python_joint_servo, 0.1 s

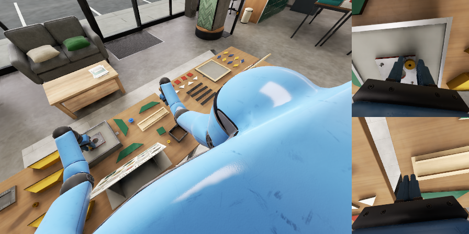R joints 20 36 57 0 -92 -20, 608 -408 87, 0 -1 -100, 0 100 -1, 5. L joints 0 39 51 0 -90 -16, 653 216 86, 0 0 -100, 27 96 0, 34. Torso joints 758. Base. Camera 83 -46 854, 41 -36 -84, -66 -75 0
right.servo_j([0.348, 0.624, 0.995, -0.004, -1.614, -0.351])
right.gripper.move(0.005)
left.servo_j([0.002, 0.675, 0.897, 0.004, -1.574, -0.275])
left.gripper.move(0.034)
torso.move(0.758)
base.move(0.000, 0.000, 0.000)

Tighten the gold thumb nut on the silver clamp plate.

right.gripper.move(0.007)
left.servo_j([0.002, 0.675, 0.895, 0.004, -1.571, 0.187])
